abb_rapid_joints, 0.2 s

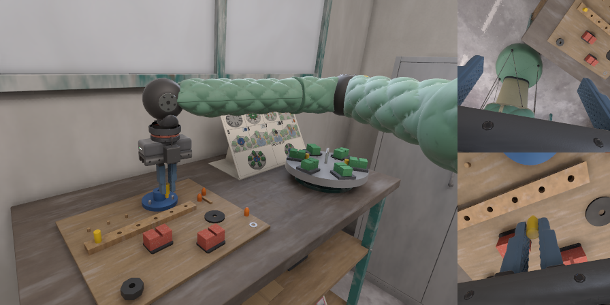R joints 87 69 -88 121 88 -89 79, 649 -365 110, 1 0 -100, -46 -89 -1, 13. L joints 118 25 -79 99 -61 107 -100, 637 -25 532, 0 0 -100, 0 -100 0, 110. Torso joints 639. Camera 272 71 401, 42 -84 -33, -89 -45 4
T_ROB_R: MoveAbsJ [86.7,68.8,-87.8,120.8,87.8,-89.2,79.4], vmax, fine, tool0;
T_ROB_R: g_MoveTo 12.5;
T_ROB_L: MoveAbsJ [118.2,25.1,-79.5,98.6,-60.6,106.8,-99.8], vmax, fine, tool0;
T_ROB_L: g_MoveTo 110.0;
Set_torso [639.2];

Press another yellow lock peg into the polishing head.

T_ROB_R: MoveAbsJ [86.3,75.2,-86.5,122.1,88.9,-90.4,77.3], vmax, fine, tool0;
T_ROB_R: g_MoveTo 6.5;
T_ROB_L: MoveAbsJ [118.1,25.3,-79.5,98.5,-60.7,106.8,-100.0], vmax, fine, tool0;
